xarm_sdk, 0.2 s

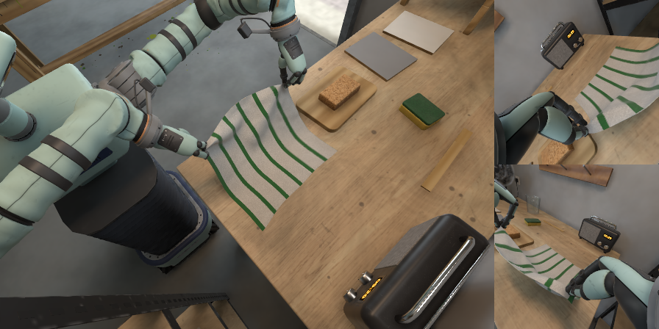R 341 273 146, -14 43 -89, 97 25 -4, 0, tips 11 40 104, 19 38 104, 3 45 108. L 342 538 148, -17 0 -98, -98 2 17, 0, tips 13 -31 104, 18 -40 105, 3 -37 104. Camera 654 188 628, -39 24 -89, 65 76 -8
right.set_servo_cartesian([341.5, 272.7, 146.3, -177.7, -26.6, 103.4])
right.set_gripper_position(0)
right.move_thumb(11.4, 40.3, 104.0)
right.move_index(18.6, 38.1, 103.9)
right.move_middle(2.8, 44.6, 107.5)
left.set_servo_cartesian([342.1, 538.1, 147.6, 170.0, 0.0, -91.0])
left.set_gripper_position(0)
left.move_thumb(13.0, -30.8, 104.4)
left.move_index(18.1, -40.4, 104.9)
left.move_middle(2.6, -36.7, 104.5)

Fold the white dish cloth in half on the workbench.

right.set_servo_cartesian([341.6, 273.1, 148.0, -177.7, -26.9, 103.4])
right.set_gripper_position(5)
right.move_thumb(13.9, 48.8, 100.9)
right.move_index(16.9, 33.8, 101.7)
right.move_middle(3.8, 35.7, 103.1)
left.set_servo_cartesian([341.6, 538.0, 148.7, 169.8, -0.1, -91.0])
left.move_thumb(14.6, -51.1, 95.7)
left.move_index(15.7, -27.5, 99.0)
left.move_middle(4.6, -30.8, 101.0)
